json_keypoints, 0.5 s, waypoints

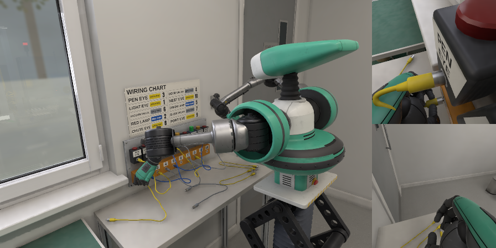R 446 -198 283, 44 -30 -85, -57 -82 0, 10, tips 17 29 106, 17 65 108, 6 43 74, -10 40 66, -21 39 59. L 580 322 87, 44 -20 -87, 10 -96 27, 0, tips 15 -38 105, 18 -60 108, 7 -45 63, -10 -43 56, -22 -42 51. Base. Camera -371 810 666, 74 -61 -27, -65 -76 -5
{"right": {"points": [392.6, -161.8, 384.1, 454.3, -185.2, 282.7, 437.1, -210.3, 282.6], "thumb": [17.2, 29.0, 106.2], "index": [17.4, 65.3, 107.8], "middle": [6.3, 43.5, 74.2], "ring": [-10.0, 40.0, 66.1], "little": [-20.9, 39.5, 59.1]}, "left": {"points": [527.0, 345.7, 192.1, 581.0, 312.1, 89.9, 579.1, 331.3, 84.5], "thumb": [14.8, -37.6, 105.3], "index": [18.1, -59.9, 107.7], "middle": [6.7, -45.2, 62.6], "ring": [-9.8, -43.1, 56.2], "little": [-22.2, -41.9, 50.8]}, "base": [0.0, 0.0, 0.000]}

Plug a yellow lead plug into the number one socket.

{"right": {"points": [394.7, -161.4, 383.3, 456.3, -184.7, 281.8, 438.9, -210.0, 281.7], "thumb": [17.2, 28.6, 106.5], "index": [17.1, 65.7, 107.7], "middle": [6.2, 43.6, 73.7], "ring": [-10.1, 40.0, 65.7], "little": [-21.4, 39.5, 58.7]}, "left": {"points": [535.3, 347.3, 192.0, 588.6, 313.3, 89.5, 586.7, 332.5, 84.1], "thumb": [20.4, -57.8, 91.8], "index": [23.0, -39.9, 93.6], "middle": [6.8, -45.1, 63.3], "ring": [-9.9, -43.2, 56.1], "little": [-21.9, -41.9, 50.7]}, "base": [0.2, 0.0, 0.000]}
